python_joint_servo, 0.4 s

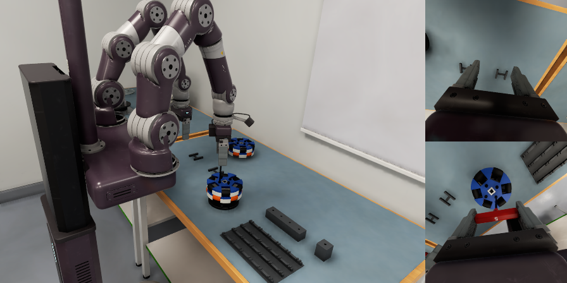R joints -14 5 30 118 -2 26 -131, 341 -121 195, 1 -2 -100, -54 -84 1, 83. L joints 0 21 16 125 0 18 0, 356 187 163, -1 0 -100, 1 100 0, 70. Torso joints 776. Base. Camera -246 -859 669, 54 73 -41, 81 -58 4
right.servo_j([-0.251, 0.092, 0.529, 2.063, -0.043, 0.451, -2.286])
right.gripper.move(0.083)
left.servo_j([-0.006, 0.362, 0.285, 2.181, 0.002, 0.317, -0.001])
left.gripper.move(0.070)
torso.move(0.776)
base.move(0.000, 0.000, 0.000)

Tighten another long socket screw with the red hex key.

right.servo_j([-0.248, 0.105, 0.540, 2.056, -0.037, 0.435, -2.199])
right.gripper.move(0.074)
left.servo_j([-0.007, 0.363, 0.284, 2.180, 0.002, 0.319, 0.000])
